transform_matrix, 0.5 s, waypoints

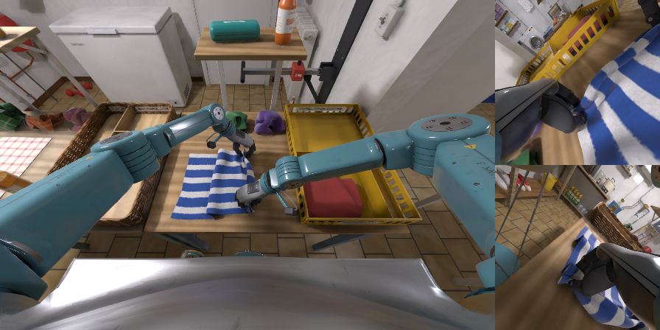R 323 -4 22, 0 0 -100, 0 100 0, 5, tips 15 38 124, 22 58 125, 4 57 125. L 542 17 15, 0 2 -100, 0 100 2, 6, tips 16 -38 122, 21 -60 125, 4 -60 124. Base. Head 0 57. Camera 127 0 581, 54 0 -84, 0 -100 0
right matrix: -1.000 0.005 0.003 0.323 0.005 1.000 0.001 -0.004 -0.003 0.001 -1.000 0.022; gripper: 0.005; thumb: 0.015 0.038 0.124; index: 0.022 0.058 0.125; middle: 0.004 0.057 0.125
left matrix: -1.000 0.002 -0.001 0.542 0.002 1.000 0.022 0.017 0.001 0.022 -1.000 0.015; gripper: 0.006; thumb: 0.016 -0.038 0.122; index: 0.021 -0.060 0.125; middle: 0.004 -0.060 0.124
base: 0.000 0.000 0.000
head: 0.001 1.000

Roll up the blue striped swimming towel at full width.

right matrix: -1.000 0.005 0.003 0.324 0.005 1.000 0.001 0.002 -0.003 0.001 -1.000 0.040; gripper: 0.000; thumb: 0.017 0.052 0.119; index: 0.020 0.049 0.122; middle: 0.004 0.053 0.123
left matrix: -1.000 0.001 -0.001 0.545 0.001 0.998 -0.056 0.013 0.001 -0.056 -0.998 0.040; gripper: 0.000; thumb: 0.017 -0.047 0.119; index: 0.021 -0.051 0.122; middle: 0.004 -0.057 0.123
